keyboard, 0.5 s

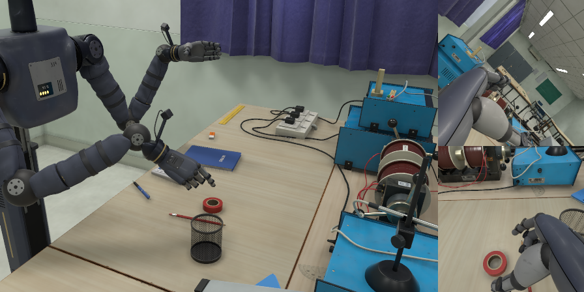R -37 554 1004, 38 76 52, 79 2 -61, 57, tips 15 -2 125, 15 96 125, 6 44 74, -10 40 66, -21 39 60. L -50 263 1406, 29 -7 -96, -94 20 -29, 96, tips 15 12 123, 21 -106 124, 4 -106 125, -13 -107 122, -28 -104 102. Camera 1539, 2 41 91, 100 -4 0

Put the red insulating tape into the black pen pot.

R> d44 f54 w38 k7 q1 j4 x1
